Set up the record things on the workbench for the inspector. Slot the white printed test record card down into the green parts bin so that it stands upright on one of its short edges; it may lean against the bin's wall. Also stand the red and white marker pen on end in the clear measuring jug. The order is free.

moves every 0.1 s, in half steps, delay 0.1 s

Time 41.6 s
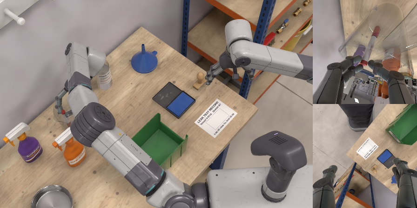C560 R552830462500600500400500495126t500425646i512574647m488574647e638810440 L403872453447568449584531455013t500517645i512484647m488488646e445792397

Lt500504500
hold
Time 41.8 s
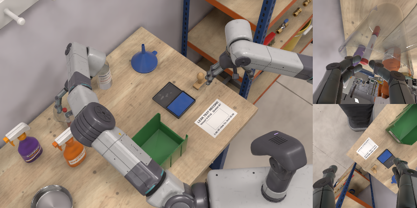C560 R552830462500600500400500494126t500425646i512574647m488574647e638810440 L403872453447568449584531455019t500519645i512482647m488484646e445792397

Lm500497500
L503492497
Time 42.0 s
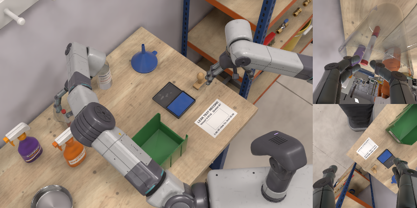C560 R552830462500600500400500494126t500425646i512574647m488574647e638810440 L403872453447568449584531455022t500521645i512480647m488482647e445792397

L503488497
L503476497
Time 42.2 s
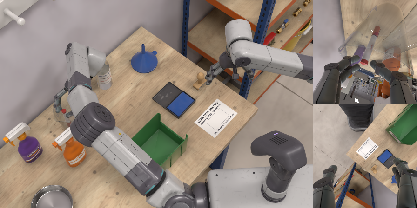C560 R552830462500600500400500494126t500425646i512574647m488574647e638810440 L403871453447568449584531455024t500521645i512480647m488480646e445792397

L502462496
L503446497t500505500i500495500m500494500
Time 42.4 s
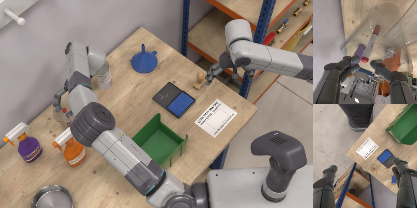C560 R552830462500600500400500494126t500425646i512574647m488574647e638810440 L403869453447568449584531455024t500521645i512480647m488480646e445791396

L503432497t500508500i500492500m500492500
L503424497
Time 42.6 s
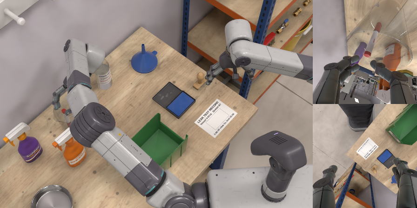C560 R552830462500600500400500494126t500425646i512574647m488574647e638810440 L403863453447568449584531455028t500523646i512478647m488478646e446788395

L503422497
L503432497500500500500
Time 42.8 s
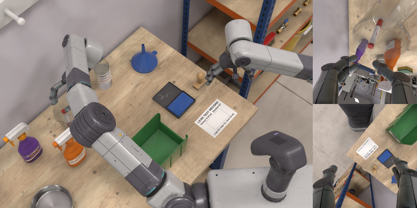C560 R552830462500600500400500494126t500425646i512574647m488574647e638810440 L403855453447569450584531455038t500528646i512473647m488473646e447785393

L503450497
L502472496
